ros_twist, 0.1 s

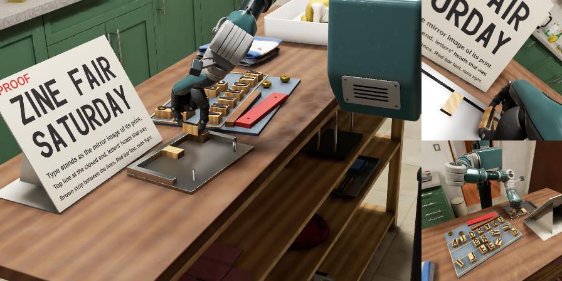R 458 19 56, 0 0 -100, 100 -10 0, 24, tips 15 20 124, 15 72 125, 7 45 66, -10 42 58, -22 41 53. Base. Camera -291 1236 664, 45 -79 -41, -88 -48 -5

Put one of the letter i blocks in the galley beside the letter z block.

twist: {linear: {x: -0.004, y: -0.008, z: -0.014}, angular: {x: 0.01, y: 0.01, z: -0.09}}
gripper: {position: 0.009}
thumb: {thumb_x: 0.000, thumb_y: 0.000, thumb_z: 0.000}
index: {index_x: 0.000, index_y: 0.000, index_z: 0.000}
middle: {middle_x: 0.000, middle_y: 0.000, middle_z: 0.000}
ring: {ring_x: 0.000, ring_y: 0.000, ring_z: 0.000}
little: {little_x: 0.000, little_y: 0.000, little_z: 0.000}
cmd_vel: {linear: {x: 0.000, y: 0.000}, angular: {z: 0.00}}
